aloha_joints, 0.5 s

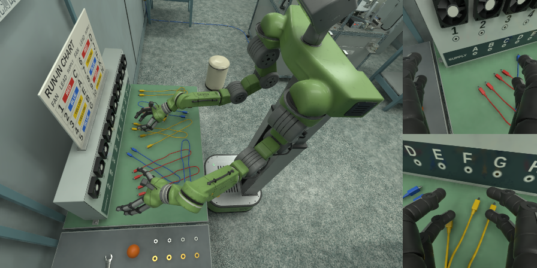R joints -12 -29 72 53 14 -41 97, 656 -62 69, 85 22 -48, 25 -97 0, 55, tips 18 -40 147, 18 31 147, -18 31 147, -18 -31 147. L joints 33 -19 88 47 71 -94 72, 617 349 215, 78 -28 -56, -34 -94 0, 126, tips 18 74 147, 18 -74 147, -18 -74 147, -18 74 147. Torso joints 701. Base. Camera 473 593 941, -13 -55 -82, -99 7 11
[0.578, -0.324, 1.537, 0.824, 1.238, -1.649, 1.251, 1.00, 0.018, 0.074, 0.147, 0.018, -0.074, 0.147, -0.018, -0.074, 0.147, -0.018, 0.074, 0.147, -0.217, -0.498, 1.262, 0.919, 0.244, -0.715, 1.688, 0.44, 0.018, -0.040, 0.147, 0.018, 0.031, 0.147, -0.018, 0.031, 0.147, -0.018, -0.031, 0.147, 0.701, 0.000, 0.000, 0.000]

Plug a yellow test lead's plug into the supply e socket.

[0.578, -0.321, 1.535, 0.821, 1.238, -1.648, 1.251, 1.00, 0.018, 0.074, 0.147, 0.018, -0.074, 0.147, -0.018, -0.074, 0.147, -0.018, 0.074, 0.147, -0.335, -0.592, 1.254, 0.981, 0.026, -0.659, 1.898, 0.15, 0.018, -0.020, 0.146, 0.018, 0.016, 0.146, -0.018, 0.016, 0.146, -0.018, -0.015, 0.146, 0.701, 0.000, 0.000, 0.000]
